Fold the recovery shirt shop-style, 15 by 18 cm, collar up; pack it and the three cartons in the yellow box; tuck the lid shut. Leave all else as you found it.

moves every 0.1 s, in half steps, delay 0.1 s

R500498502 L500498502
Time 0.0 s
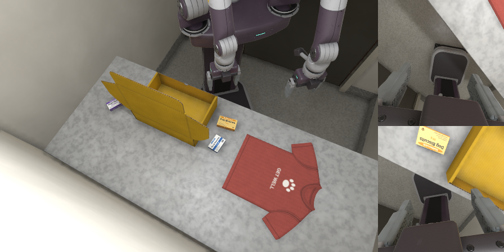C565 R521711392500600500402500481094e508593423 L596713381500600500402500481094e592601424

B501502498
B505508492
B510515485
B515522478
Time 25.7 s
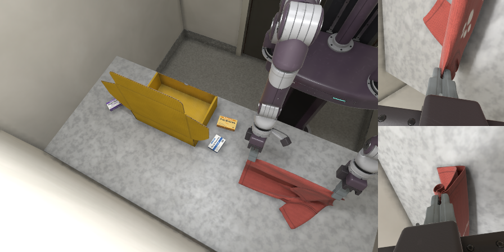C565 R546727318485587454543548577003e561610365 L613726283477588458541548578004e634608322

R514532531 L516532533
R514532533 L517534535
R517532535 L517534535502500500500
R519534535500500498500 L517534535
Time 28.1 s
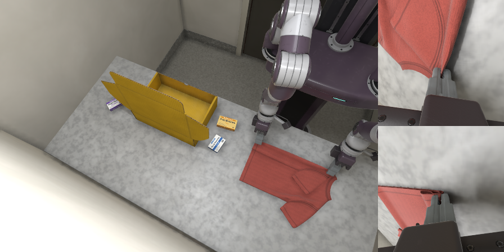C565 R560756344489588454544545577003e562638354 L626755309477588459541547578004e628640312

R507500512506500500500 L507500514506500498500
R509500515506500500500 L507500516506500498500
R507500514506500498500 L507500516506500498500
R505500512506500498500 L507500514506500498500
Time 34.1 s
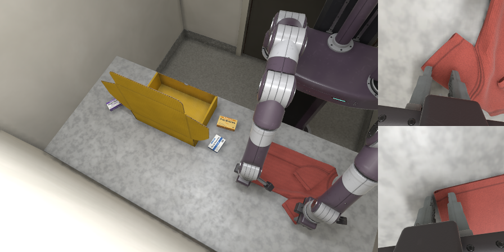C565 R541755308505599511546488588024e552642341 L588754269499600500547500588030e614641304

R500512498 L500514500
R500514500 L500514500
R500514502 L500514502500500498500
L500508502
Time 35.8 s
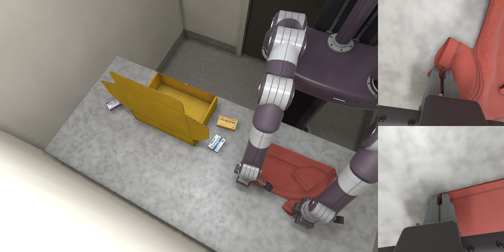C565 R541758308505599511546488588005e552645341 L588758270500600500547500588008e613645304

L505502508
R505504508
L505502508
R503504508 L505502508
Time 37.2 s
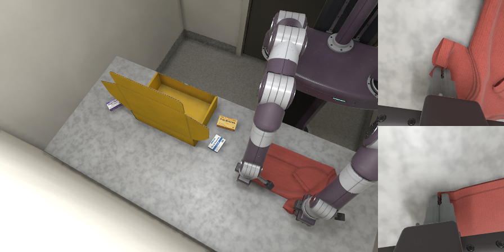C565 R542758310505599510546489588003e552643341 L589757272499600499547501588003e613643304

R502490504494500502500 L502474506496500502500
R502488504492500505500 L505472510496500502500
R502486506490500505500 L507472514496500502500
R503484508490500505500 L507472516494500504500
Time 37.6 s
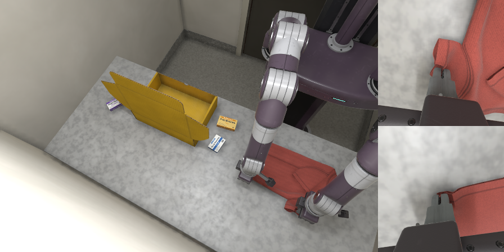C565 R542756310502600505547495588002e553640342 L590752273497600496547504588002e614637306

R505486510490500505500 L509470519494500504500
R505488510490500505500 L514472525494500504500
R505488512490500503500 L516474531494500504500
R505488510490500503500 L516478531496500504500
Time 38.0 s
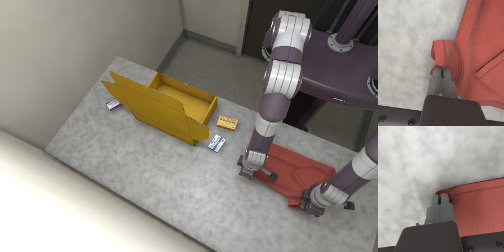C565 R543753312498600497547503588002e554635344 L592746277494599492547510588002e615628309

R505492512490500503500 L516482533496500502500
R505494514490500503500 L517486535496500502500
R507494514490500503500 L517488535496500504500
R507494514490500505500 L517490535496500504500
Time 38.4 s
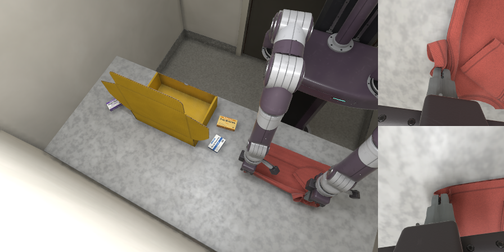C565 R544752314497599490547511588002e555631347 L596742284491599488546515587002e617621312

R507496514490500505500 L515494535496500502500
R507496514490500503500e505498518 L515498535494500502500e498498506
R507498514490500503500e510504531 L517500535494500504500e501494508
R507500514490500503500e513510539 L519502535496500504500e500498502
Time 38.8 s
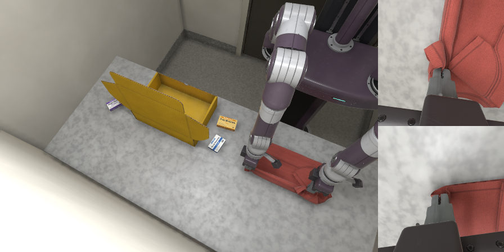C565 R545751317494598483546518587002e556629350 L599742292488598484546519587002e617618315

R509500513490500503500 L519506535496500504500e498502502
R509500513488500503500 L519510535496500504500
R507502514488500505500 L519514535496500504500
R505502510488500505500 L514518531494500504500
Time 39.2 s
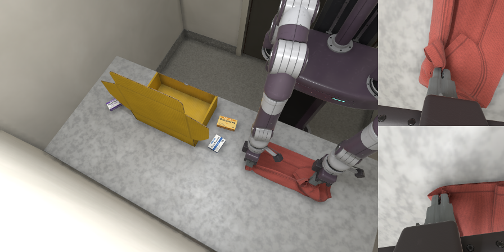C565 R547752320492596474546526585002e559631357 L603743299485597481545524586002e617618316

R507506510490500503500 L514522529494500504500
R509508509488500501500 L512522523494500506500
R505506508488500503500 L509522517494500506500
R501506508490500505500 L509522513496500504500
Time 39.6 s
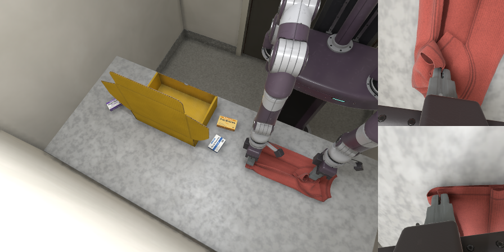C565 R548753321490594468545533583002e560632359 L606748304481596478544528585002e614623315

R500506506492500505500 L507518510496500504500
R500504504492500503500 L504516506496500502500
R502504504494500502500 L502514506496500502500
L500510506
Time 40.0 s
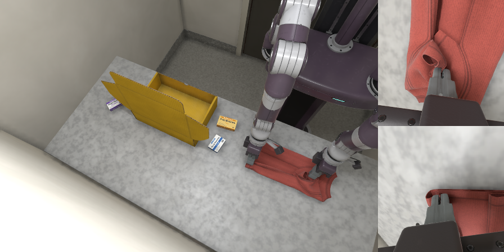C565 R548755322488591461544540580002e560634360 L607753306479594475543532584002e612629313

R500500500498500500500
hold
hold
R502498502
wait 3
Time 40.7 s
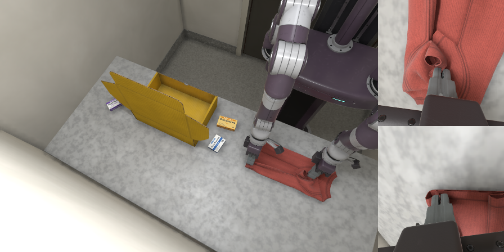C565 R548755322488591460544541580002e560635360 L607754306478594474543533584002e612631312

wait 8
R502500504 L502500504
R503502508 L504502506
R505502510 L505502508
R505502508498500500514 L505500508500500500504
R502500506498500500504
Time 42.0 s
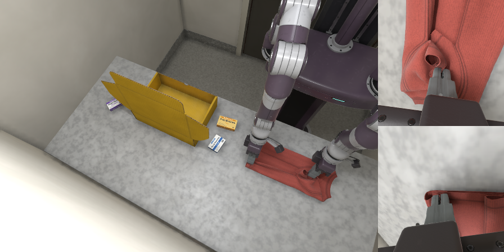C565 R549756323488591460544541580002e560635360 L607754307478594474543533584002e611632312

R502498506500500500496 L502498506500500500508
R502496506 L502498506
R504496506500500500512 L505498508498500502507
R505498508 L505496508
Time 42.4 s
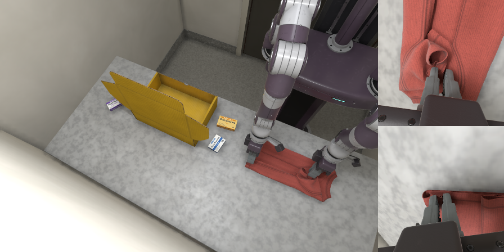C565 R549755324488591460544541580017e560635360 L608754308478594474543533584018e611632312

R505498508500500500503 L505496508500500500504
hold
R502496504 L502498506
R502492504 L504494506
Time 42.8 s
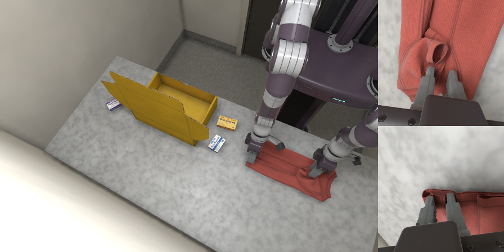C565 R550755325488591460544541580020e561635361 L609754310478594474543534584022e611632313

R502484506502500500504 L504486506502500498504
R505472510506500498500 L509474509506500496500
R507464512510500497500 L511464511508500495500
R507460512514494497500 L513460509510496493500
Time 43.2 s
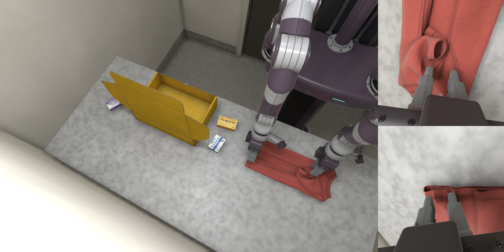C565 R550751327489592462544539581024e561631362 L610750311480595476543530585026e612628314

R507460510518488497503 L514460503511492491500
R507462510520484497500 L514460501511490491500e530446522
R509464509520484499500e499460490 L514462501511490491503e532452526
R509466507520486499500 L516466501512490493500
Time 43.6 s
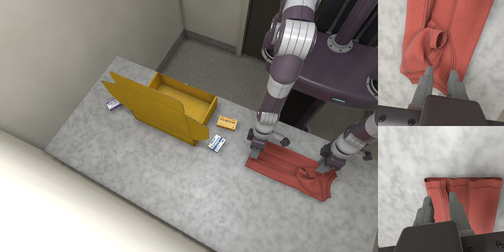C565 R552743328493596472538529588027e562622365 L612742312485597482541522589026e617617318

R508468503520486499500 L516470499512490493500
R506472502516486499500 L514476497510490493500
R506480504512490497506 L510482497508492493500
R504486506512492499500 L510484499506494496500
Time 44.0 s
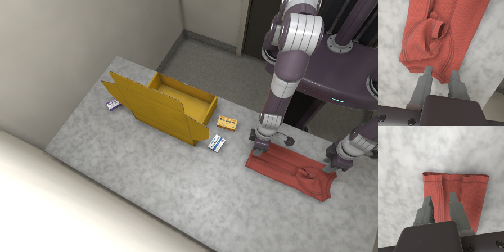C565 R553736329496599486528515595027e562615362 L616735311492599490534512593029e623609321

R504486506510492499500 L510484499506496496500
R506488504508494497500 L508488499506496496500
R506490504506496498506 L506492500
R502494502504498500496 L504496500
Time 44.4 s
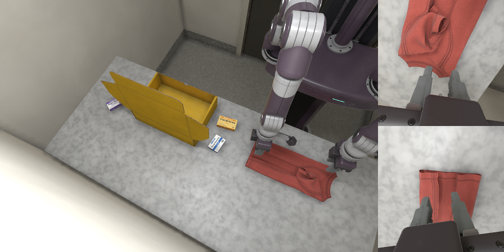C565 R554734330498600492523508597033e563613362 L618733311495600494531507595029e626606322

hold
hold
hold
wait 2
R500498502500494500500 L498500500
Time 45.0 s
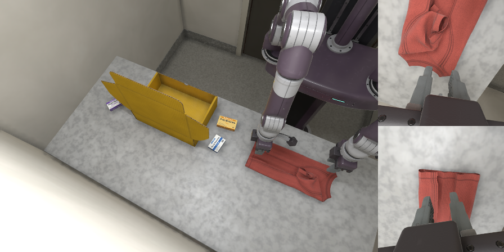C565 R554733330498600494523507597029e563612362 L618732310496600494531507595029e626606322

R500498502500488500500 L494500498500500500497
R498496502500482502500 L486502495500500500507
R496496502500474502500 L479504491498502502496
R496496502500468502500 L473508488498504502500
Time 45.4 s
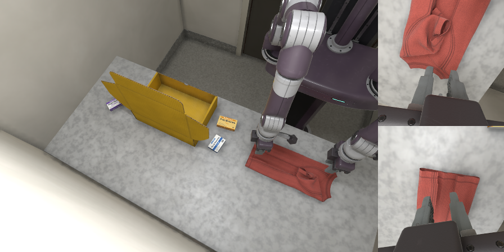C565 R554733330498600494512506599029e563612362 L616733309496600494531507595026e625607322

R496494502502464502500 L469510486498504502494
R496494502502464502500 L469512484496504502500
R496496504502464502500 L471514484496504502495
R496496504502464502500 L473516486496504502500
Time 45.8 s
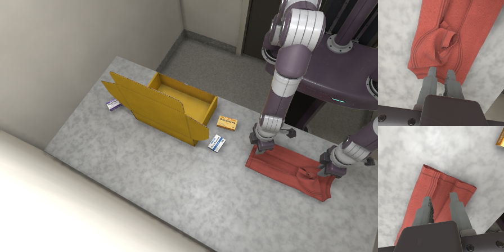C565 R553732330498600494485505599029e562612362 L609736306494600492534509594012e622610321

R496496502500464502500 L473516486496504502497
R496496502500464502500 L475516488496504502500
R498496502502464502500 L477518488496504504500
R498496502502466502500 L479522489496504504500
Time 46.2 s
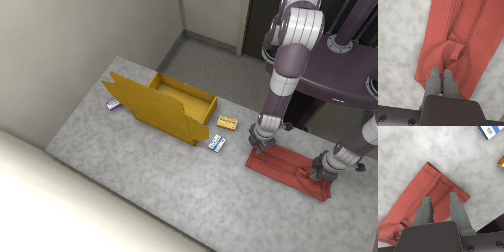C565 R552732331498600495458504590029e561611363 L603740302492599490537512592007e618614320

R498496502502466502500 L483526489496504504500
R496496502502464502500 L485532487494502504500
R496496502500464502500 L487536489494500504503
R496494502500464502500 L489536491494500504503
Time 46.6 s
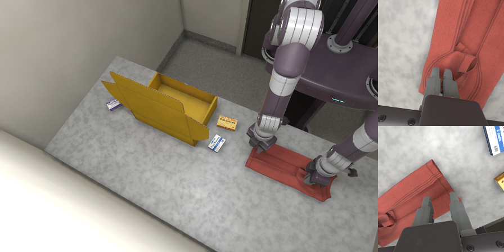C565 R551731331498600496435502576029e561611363 L599747299489599488538516591007e614621317

R496494504502464502500 L492530495494500504497
R496496502502464502500 L500522506496500504500
R496496502502464502500 L507514518
R498496504502464502500 L514508529498500502497
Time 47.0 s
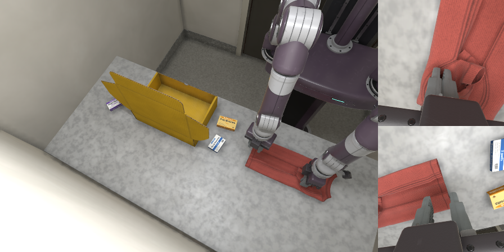C565 R550730331498600496416501554029e561611363 L598753299486598485538519591005e612627315

R498496504500464500500 L517502535
R496496504500464500500 L517500539500500500507
R496496502502466502500 L515500537
R496496502502466502500 L515498537502500502500
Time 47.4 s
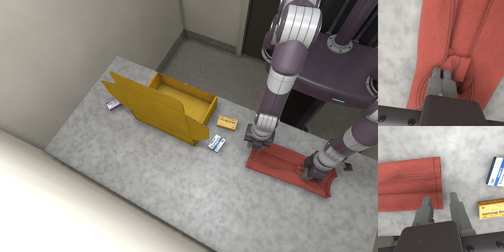C565 R549730331499600497404500529029e560610364 L601754307486598484538520590004e610628316

R496496502500464502500 L515498537
R496494502500464500500 L515498535
R496494502502464500500 L514498533
R496496502502464502500 L519494535
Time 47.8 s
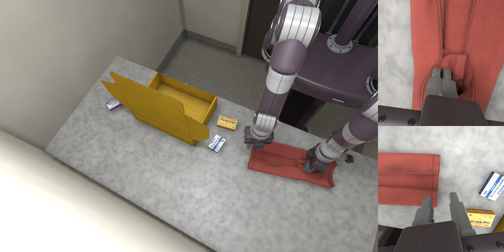C565 R548729331499600497400499502029e559610364 L604754314485598485538520591004e609628318

R498496504502464502500 L519490535502500500504
R498494504500464500500 L514484527504496500500
R496494502500464500500 L509480515504494498506
R496496502502466502500 L508478505506490496500
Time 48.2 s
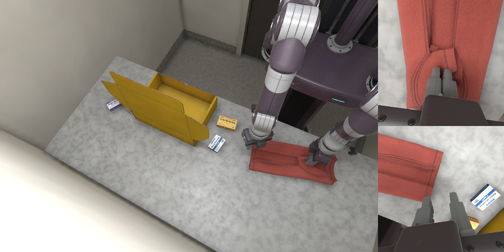C565 R547728332499600498403499474029e559610364 L607751320486598486536518592012e608627321

R496496502502466502500 L510474499508488495505
R496496502500464500500 L514472497508488495500
R496496502500464500500 L516470495506488496505
R498496504502464500500 L518466495506486494500
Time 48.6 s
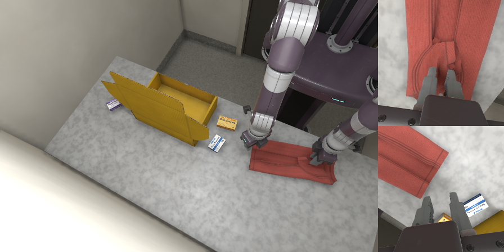C565 R546728332499600499414499449029e558609365 L610746320490599490528512595022e611620322

R498496504502464500500 L520464493508486493504
R496496502500464500500 L520462493508488493500
R496496500500464500500 L520464495506490496503
R496496502500468500500 L518468495506490496500
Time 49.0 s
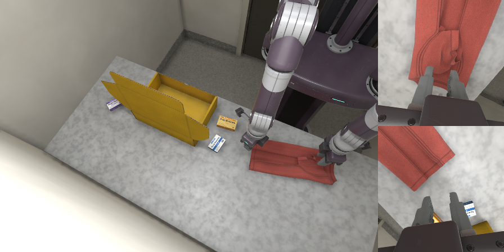C565 R545727332500600499429499429029e558609365 L613739318495600494520507598026e618612323

R498496502500472500500 L516474497504492496500
R498496502500478500500 L512482497502494498500
R498498502500486502500 L508490499502496498500
L504494500
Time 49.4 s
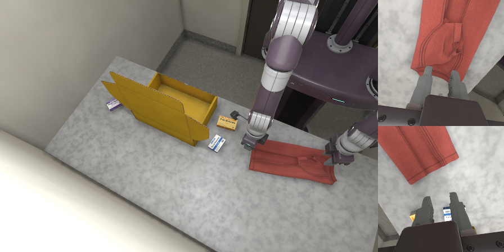C565 R545727332500600500448500415029e557609365 L617733317497600497514504599029e623607325

L502498500500500500504
hold
hold
L502498502500500500497
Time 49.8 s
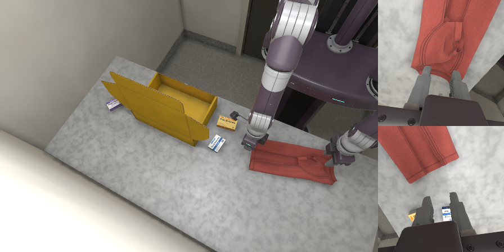C565 R545727332499600500449499414029e558609365 L617733317497600497514503599033e624606325

hold
L500498502
hold
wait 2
B499498504
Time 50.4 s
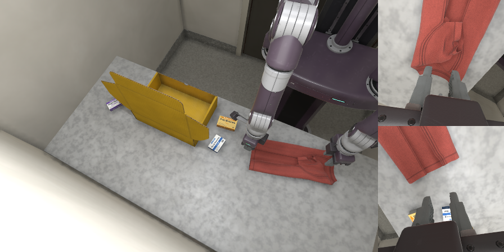C565 R545727332499600500448499414029e558609365 L617733317498600497514503599030e624606325

B498495512
B498491520
B497487527
B495483535
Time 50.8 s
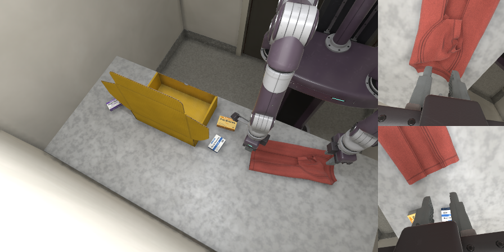C565 R546727331499600500451499413029e557609364 L619733318497600497510503599030e625606327

B495480543
B494477550
B493474556
R500498502 B493471562
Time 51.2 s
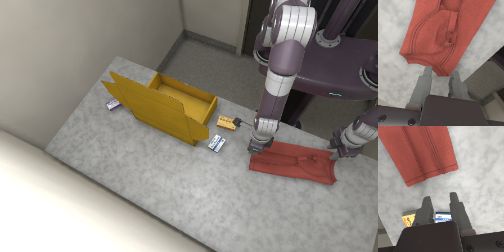C565 R549727328499600500463499407029e556609362 L623733324498600497497503600030e628606333

B493469567
B492467572
B492465575
B492464578
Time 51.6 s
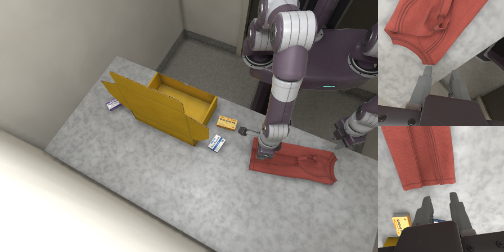C565 R555727323499600499483499402029e555609358 L628733334499600496477503597030e631606344

B492463580
B491462581
B491462581
B492462581
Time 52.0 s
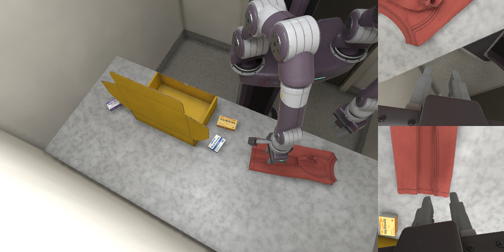C565 R563727319499600499507499400029e555609353 L632733347500600496454503589030e632606358

B492463580
B492464578
B492465574
B492467570
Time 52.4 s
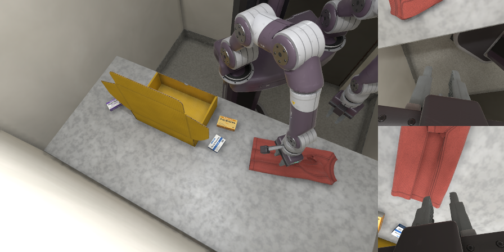C565 R573727317500600499531499405029e557609348 L632733361501600496434503575030e630606372

B493470566
B493472561
B493474555
B494478548
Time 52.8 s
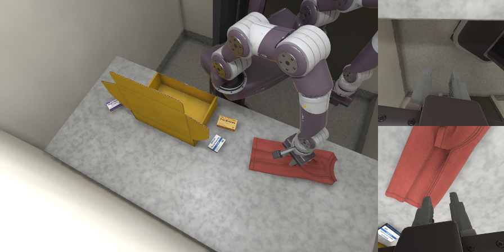C565 R580727317500600499550499413029e558609344 L629733372501600496420503560030e625606382

B495481541
B496484534
B497488527
B498492518
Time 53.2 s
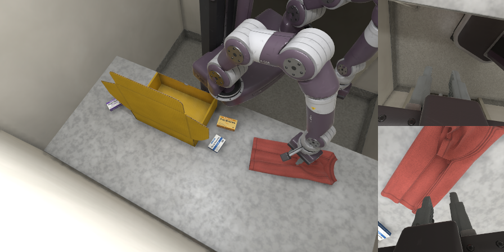C565 R585727318500600499561499420029e560609342 L626733379502600497413503549030e621606389

B499495510
hold
hold
hold
